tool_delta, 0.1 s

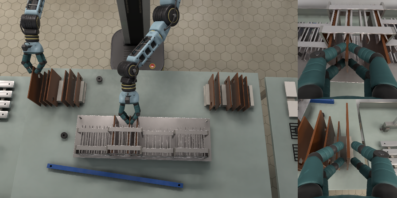R -555 1113 509, -4 57 -82, -100 -2 4, 13, tips 19 -14 131, 19 15 132, -19 14 131, -19 -14 131. L -88 1071 251, 1 57 -82, -100 2 0, 0, tips 18 7 130, 19 -7 130, -19 -8 130, -19 7 130. Base. Camera 1243, -1 95 31, 100 1 0

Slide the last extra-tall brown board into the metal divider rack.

R500500501500500500499t500500500i500500500m500500500r500500500 L499499502500499500500t500479488i500535473m500535473r500466474 B500500500
